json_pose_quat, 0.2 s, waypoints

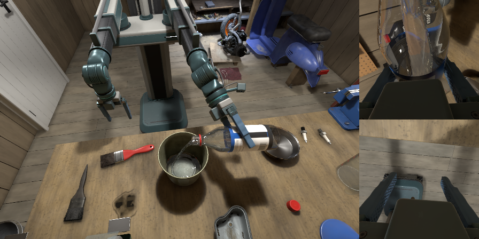R 670 -149 944, 0 0 -100, 0 -100 0, 80. L 943 283 1080, 84 35 -42, -46 1 -89, 71. Camera 1150 80 1514, -60 5 -80, 13 99 -3
{"right": {"position": [0.670, -0.149, 0.944], "rotation": [0.000, 1.000, 0.000, -0.001], "gripper": 0.080}, "left": {"position": [0.943, 0.283, 1.080], "rotation": [0.472, -0.656, 0.531, -0.256], "gripper": 0.071}}

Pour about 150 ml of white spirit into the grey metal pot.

{"left": {"position": [0.942, 0.283, 1.081], "gripper": 0.061}}
